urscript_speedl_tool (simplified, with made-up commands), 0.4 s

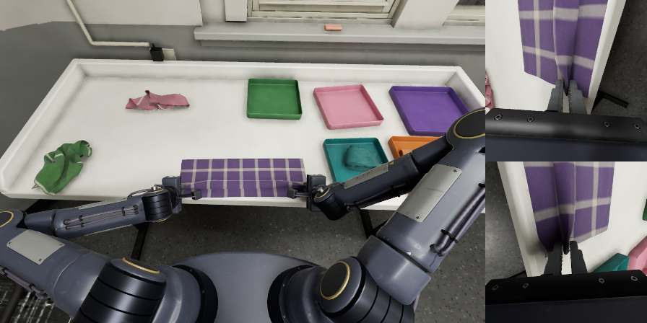R 229 726 376, -1 79 61, -1 -61 79, 12. L -220 726 370, -1 79 61, 1 61 -79, 8. Base. Head 0 56. Camera 747, 0 83 56, 100 0 0

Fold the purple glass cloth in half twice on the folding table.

right: speedl(in_tool([-0.001, 0.022, 0.001, 0.01, 0.00, 0.00]), a=5)
right: rq_move(195)
left: speedl(in_tool([0.000, -0.021, -0.001, 0.01, 0.00, 0.00]), a=5)
left: rq_move(196)
set_base([0.000, 0.000, 0.000])
set_head([0.00, 0.00])
